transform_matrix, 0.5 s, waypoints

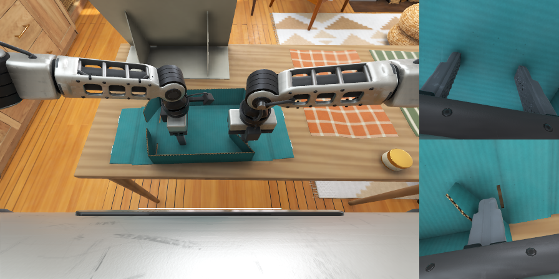R 349 -103 41, 0 0 -100, 4 -100 0, 0. L 391 85 15, 0 0 -100, -100 -4 0, 69. Base. Head 0 63. Camera 101 0 523, 45 0 -89, 0 -100 0
right matrix: 0.999 0.035 -0.004 0.349 0.035 -0.999 -0.002 -0.103 -0.004 0.001 -1.000 0.041; gripper: 0.000
left matrix: 0.036 -0.999 -0.003 0.391 -0.999 -0.036 0.001 0.085 -0.001 0.003 -1.000 0.015; gripper: 0.069
base: 0.000 0.000 0.000
head: 0.000 1.100

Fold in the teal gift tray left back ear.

right matrix: 0.999 0.034 -0.002 0.330 0.034 -0.999 -0.002 -0.072 -0.002 0.002 -1.000 0.039
left matrix: 0.033 -0.999 -0.026 0.390 -0.999 -0.033 0.000 0.086 -0.001 0.026 -1.000 0.006
head: 0.002 1.099
